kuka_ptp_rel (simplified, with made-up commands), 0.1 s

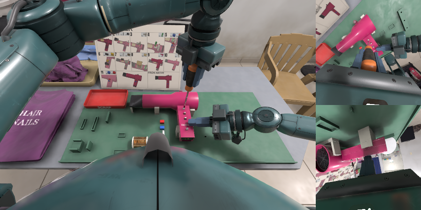R joints 60 74 -95 125 131 -17 -76, 354 -124 93, 24 86 -46, -96 27 0, 0. L joints 98 -4 -84 77 96 -97 -149, 421 -103 237, 1 0 -100, -77 -64 0, 29. Torso joints 408. Base. Head 0 52. Camera 104 0 509, 62 0 -78, 0 -100 0

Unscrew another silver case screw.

R: PTP_REL {A1 -0.03, A2 0.00, A3 0.02, A4 -0.02, A5 0.04, A6 -0.01, A7 -0.05}
L: PTP_REL {A1 -0.34, A2 -0.06, A3 -0.24, A4 0.09, A5 -0.28, A6 0.28, A7 1.03}
L: GRIP(0.0)
